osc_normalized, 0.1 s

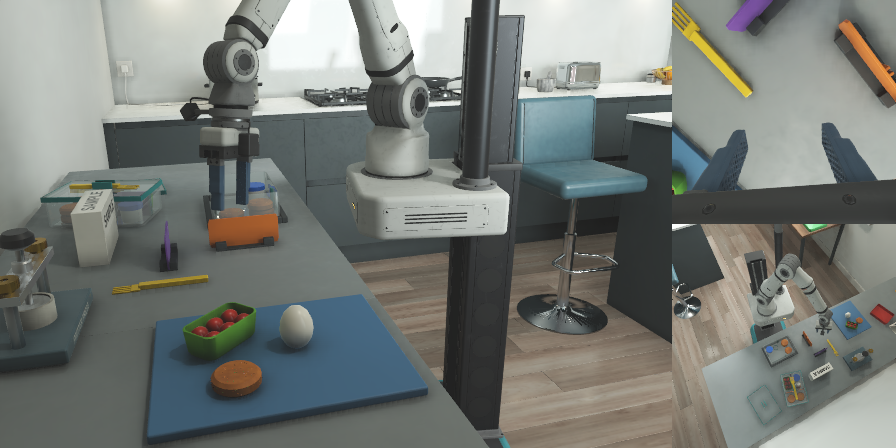R 404 339 122, 7 12 -99, -44 -89 -14, 65. Base. Camera 291 1267 383, -7 -95 -32, -100 7 -2

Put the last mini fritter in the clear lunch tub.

[-0.011, 0.129, 0.000, 0.000, 0.000, 0.000, -0.18, 0.000, 0.000, 0.000]
